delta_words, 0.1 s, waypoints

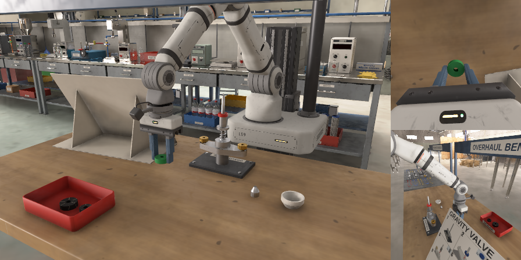R -96 347 818, 0 100 0, -86 0 51, 40. Base. Camera 420, 0 31 95, 100 1 0

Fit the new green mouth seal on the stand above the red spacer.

R right 8 up 31 away 9 tipaway 0 close 4 B500500500
